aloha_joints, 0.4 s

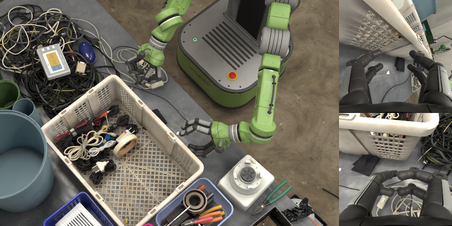R joints -32 11 19 84 141 83 -94, 633 73 78, 71 15 -69, 20 -98 0, 0, tips 0 0 147, 18 11 108, -18 11 108, -18 -11 108. L joints 38 12 45 32 97 -96 88, 650 357 91, 70 -61 -38, -13 -63 77, 60, tips 18 38 147, 18 -38 147, -18 -38 146, -18 38 146. Torso joints 516. Camera 1145 805 1795, -28 -30 -91, -75 66 1
[0.670, 0.214, 0.789, 0.555, 1.689, -1.674, 1.540, 0.47, 0.018, 0.038, 0.147, 0.018, -0.038, 0.147, -0.018, -0.038, 0.146, -0.018, 0.038, 0.146, -0.557, 0.190, 0.332, 1.473, 2.456, 1.452, -1.649, 0.00, 0.000, 0.000, 0.147, 0.018, 0.011, 0.108, -0.018, 0.011, 0.108, -0.018, -0.011, 0.108, 0.516]

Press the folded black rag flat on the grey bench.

[0.670, 0.215, 0.789, 0.555, 1.689, -1.674, 1.540, 0.47, 0.018, 0.038, 0.147, 0.018, -0.038, 0.147, -0.018, -0.038, 0.146, -0.018, 0.038, 0.147, -0.663, 0.381, 0.253, 1.257, 2.367, 1.368, -1.450, 0.00, 0.000, 0.000, 0.147, 0.018, 0.011, 0.108, -0.018, 0.011, 0.108, -0.018, -0.011, 0.108, 0.516]
